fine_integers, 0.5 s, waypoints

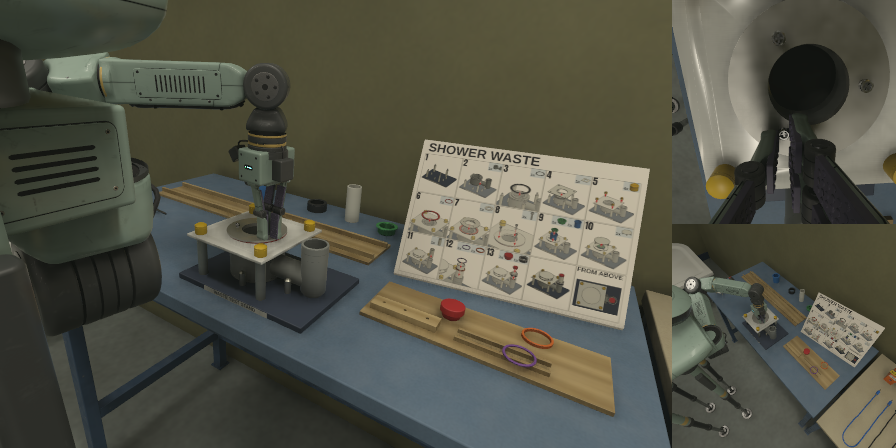R 547 34 969, 0 0 -100, 100 -8 0, 7. Base. Camera 40 -398 1252, 81 46 -37, 52 -85 7
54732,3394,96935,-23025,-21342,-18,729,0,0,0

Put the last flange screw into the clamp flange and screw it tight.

54203,3838,96925,-31071,-4662,-33,0,12,41,1
